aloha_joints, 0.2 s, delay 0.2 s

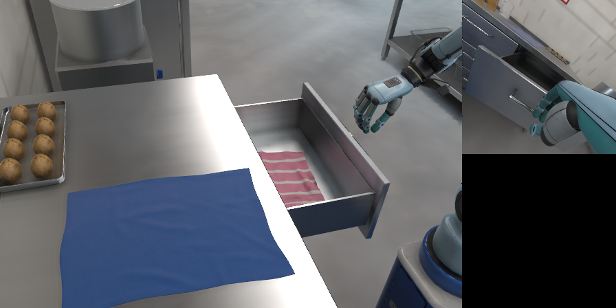R joints 14 -13 42 107 -129 -69 46, 654 59 785, 0 20 -98, 2 98 20, 12, tips 18 41 148, 25 71 149, 5 71 149, -15 71 145, -33 73 130. Camera -235 748 1509, 75 -22 -63, -27 -96 3
[0.250, -0.219, 0.731, 1.869, -2.243, -1.203, 0.802, 0.10, 0.018, 0.041, 0.148, 0.025, 0.071, 0.149, 0.005, 0.071, 0.149, -0.015, 0.071, 0.145, -0.033, 0.073, 0.130]

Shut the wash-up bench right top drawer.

[0.248, -0.187, 0.766, 1.871, -2.223, -1.158, 0.745, 0.10, 0.018, 0.041, 0.148, 0.025, 0.070, 0.150, 0.005, 0.071, 0.149, -0.015, 0.072, 0.145, -0.033, 0.073, 0.130]
